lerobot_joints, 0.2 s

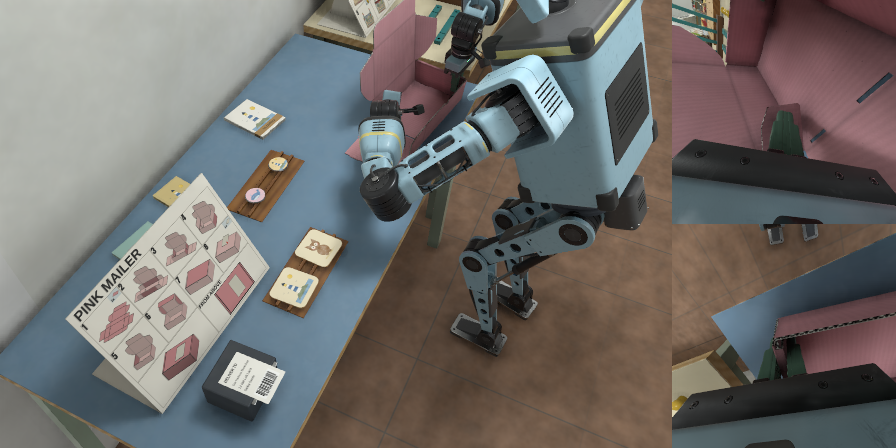R joints 116 35 -108 127 -102 76 -87, 363 -124 840, 1 0 -100, -2 100 0, 9. L joints 70 55 -67 121 -110 34 -102, 452 93 854, 30 -76 -57, -21 53 -82, 0. Torso joints 410. Base. Camera -254 1346 2041, 38 -52 -77, -81 -59 0
{"right_j1.pos": 115.8, "right_j2.pos": 35.2, "right_j3.pos": -108.3, "right_j4.pos": 127.1, "right_j5.pos": -102.3, "right_j6.pos": 75.7, "right_j7.pos": -87.4, "right_grip.pos": 8, "left_j1.pos": 70.1, "left_j2.pos": 54.6, "left_j3.pos": -67.4, "left_j4.pos": 120.8, "left_j5.pos": -110.1, "left_j6.pos": 34.3, "left_j7.pos": -102.2, "left_grip.pos": 0, "t1.pos": 410.5, "forward.pos": 0.0, "left.pos": 0.0, "turn_left.pos": 0.0}

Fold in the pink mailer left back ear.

{"right_j1.pos": 114.7, "right_j2.pos": 35.1, "right_j3.pos": -109.0, "right_j4.pos": 126.0, "right_j5.pos": -102.9, "right_j6.pos": 74.8, "right_j7.pos": -87.9, "right_grip.pos": 4, "left_j1.pos": 69.8, "left_j2.pos": 53.4, "left_j3.pos": -67.7, "left_j4.pos": 121.1, "left_j5.pos": -116.1, "left_j6.pos": 34.4, "left_j7.pos": -95.7, "left_grip.pos": 0, "t1.pos": 411.0, "forward.pos": -0.1, "left.pos": 0.0, "turn_left.pos": 0.0}
